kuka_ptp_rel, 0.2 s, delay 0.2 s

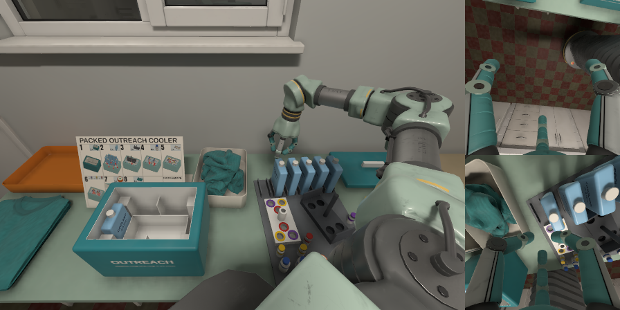R joints 98 79 -105 87 -112 94 -21, 432 -543 242, 6 8 -100, -100 -1 -6, 32, tips 0 -24 146, 21 12 147, -21 12 146. L joints -14 133 17 85 -85 112 -119, 412 464 542, 0 0 -100, 0 -100 0, 142, tips 0 82 147, 71 -41 147, -71 -41 147. Torso joints 485. Base. Head -38 41. Camera 91 -53 729, 59 -46 -66, -62 -79 0

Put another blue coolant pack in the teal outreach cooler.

R: PTP_REL {A1 -1.52, A2 -0.08, A3 -0.03, A4 -0.43, A5 0.87, A6 -1.95, A7 0.32}
R: GRIP(32.3)
